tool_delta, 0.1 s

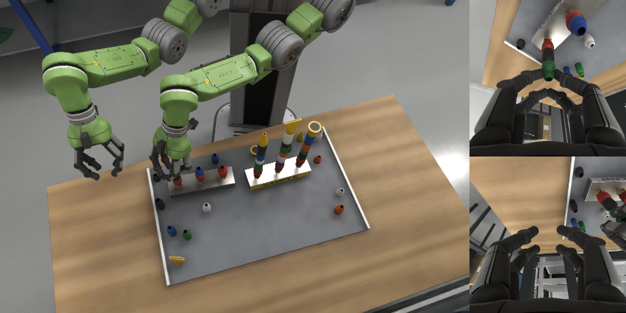R -313 771 350, 9 91 -40, 98 0 21, 28, tips 18 -22 146, 18 22 146, -18 22 147, -18 -22 147. L -168 825 368, -22 93 -30, 80 -1 -60, 11, tips 18 14 146, 18 -13 146, -18 -5 145, -18 5 146. Base. Camera 992, 1 89 45, 100 -1 0

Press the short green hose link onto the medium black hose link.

R500500500500500500499t500500500i500500500m500500500r500500500 L505502510500500500489t500484493i498526486m500523486r500475485 B500500500
